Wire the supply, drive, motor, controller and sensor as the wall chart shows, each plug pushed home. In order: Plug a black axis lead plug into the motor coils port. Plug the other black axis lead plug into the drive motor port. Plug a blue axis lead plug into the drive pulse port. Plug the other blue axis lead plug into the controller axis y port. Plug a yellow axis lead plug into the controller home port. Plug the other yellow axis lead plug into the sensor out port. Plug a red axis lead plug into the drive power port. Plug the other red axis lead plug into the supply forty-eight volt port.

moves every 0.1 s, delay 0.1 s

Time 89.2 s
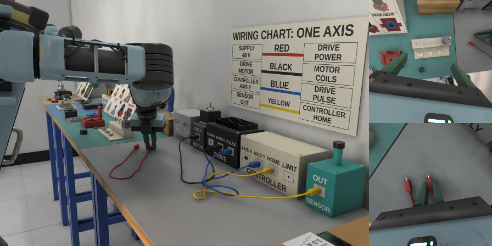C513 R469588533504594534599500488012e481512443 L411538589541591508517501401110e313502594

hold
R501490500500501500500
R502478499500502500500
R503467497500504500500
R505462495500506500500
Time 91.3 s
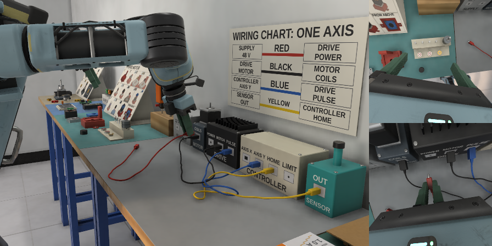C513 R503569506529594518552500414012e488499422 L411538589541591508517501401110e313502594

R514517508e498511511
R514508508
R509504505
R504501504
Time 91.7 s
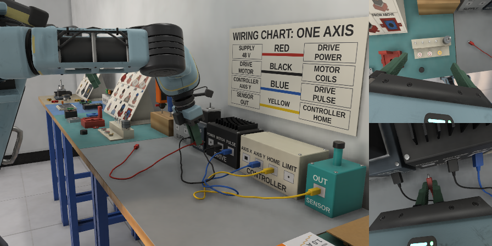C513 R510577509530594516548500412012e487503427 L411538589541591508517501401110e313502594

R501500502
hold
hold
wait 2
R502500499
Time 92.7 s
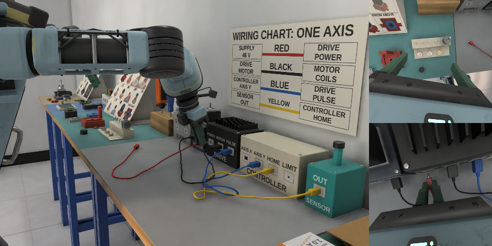C513 R513577509530594516548500412012e487504427 L411538589541591508517501401110e313502594

R504500502
R504500502
R504500502
R504499502
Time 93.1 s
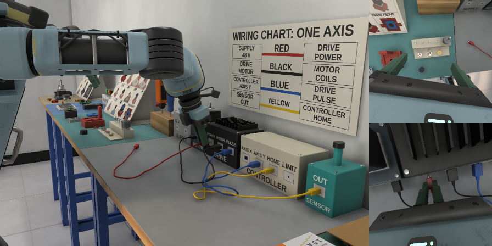C513 R514577510530594516548500412012e487504428 L411538589541591508517501401110e313502594

R504499502
R503499501501501499500
hold
hold
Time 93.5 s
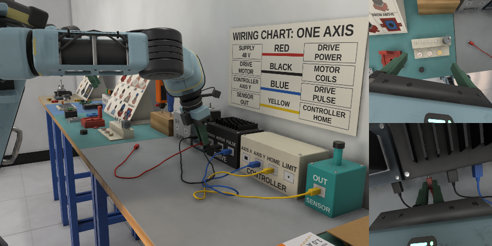C513 R515577511530594516548500412012e487505428 L411538589541591508517501401110e313502594

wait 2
R505499502
R508499503
R509499504500500499500
R509500505
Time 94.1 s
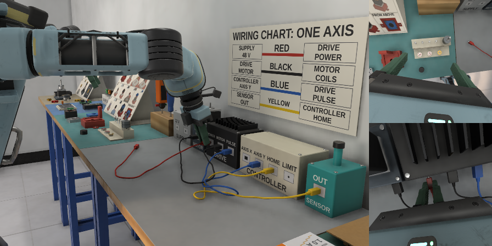C513 R515577511529594516547500412012e486505429 L411538589541591508517501401110e313502594

R508500504
R506500503
R503500501
R500500500
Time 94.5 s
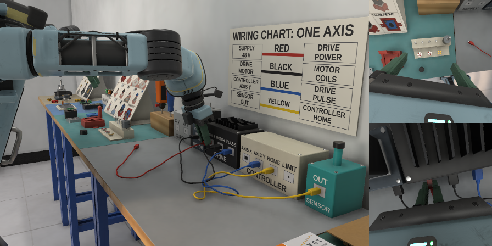C513 R516577511529594515547500412012e486505430 L411538589541591508517501401110e313502594

R498500499
R497500499
hold
R497500499500500500516
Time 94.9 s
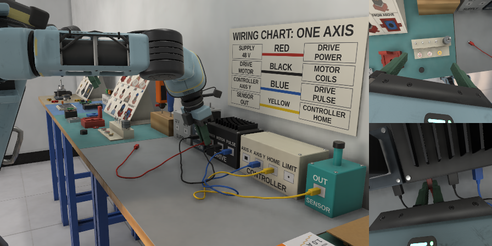C513 R516577511530594516547500412012e487505429 L411538589541591508517501401110e313502594

hold
hold
hold
hold
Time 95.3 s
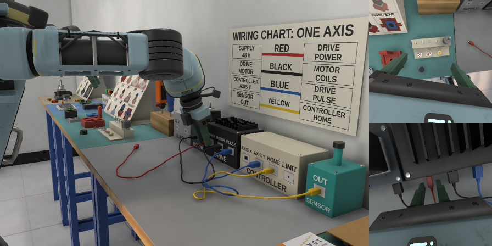C513 R515577511530594516547500412028e487505429 L411538589541591508517501401110e313502594

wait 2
R495492498 L502501498500499500500
R490484495e502486493 L504502496500497500492
R488477490500499500500 L508505490500493500500
R487475483500498500500 L513508485500489500484
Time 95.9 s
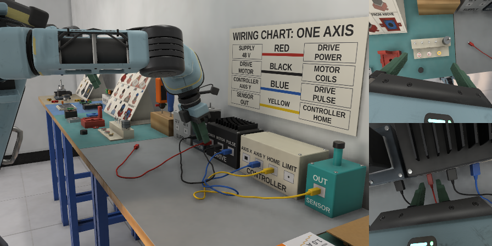C513 R513574510531594517548500412028e487502427 L412538588541591509519501402110e314502594

R490476472500495500500 L518511480499486501500
R493480462500492500500 L521512477499484501492e539493512
R495483455501490500500 L522513475500483501500
R495484452501489499500e498488444 L523512475500482501491
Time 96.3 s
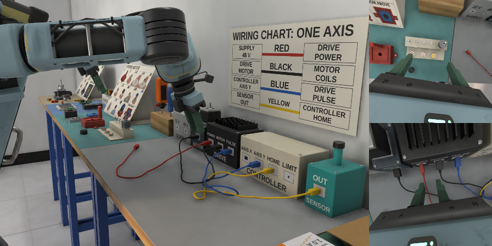C513 R509563499530594519554500416028e489496413 L419543580538591516538500408086e326501599

R495483451500489499500 L522514475499482501500
R495482452500489499500 L522513477499482501492
R496485451501489500500 L521515476499483501500
R497486450501489500500 L522514475499483501491
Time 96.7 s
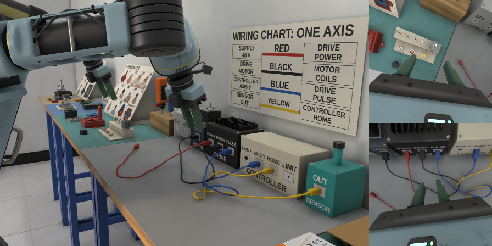C513 R506556478528593525567500426028e487492388 L429549570530592524562501421069e349499601

R495486450501489500500 L521513475499482501500
R494486452500489499500 L521512476499482500491
R495485453500489499500 L521512475499483500500
R495485452501489500500 L522513474499483500492
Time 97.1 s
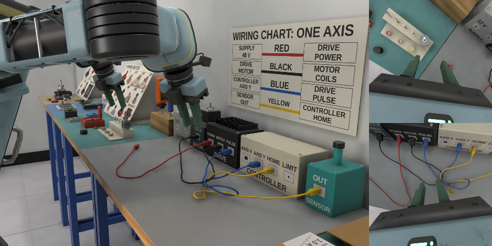C513 R504550456524592531578500438028e477494364 L438555559522593530580501440051e372500597

R495487452501489500500 L522513473499483500500
R495487453501489499500 L521513474499482500491
R495487455501489500500 L520513475498482500500e537506477
R495487458501490500500 L520515476498483500494
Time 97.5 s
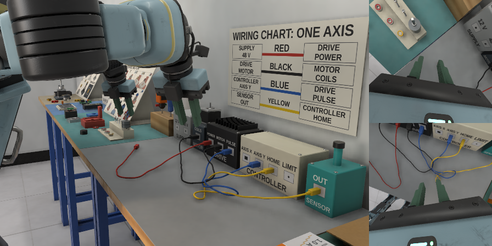C513 R502543435520591536588500452028e462499345 L447560547513593534593500464034e391504588

R496490469500493500500 L518523479499486500500
R498494480500496500500 L515530482499489500500
R500497489500498500500 L509529490499493500500
R500498494500499500500 L503522497
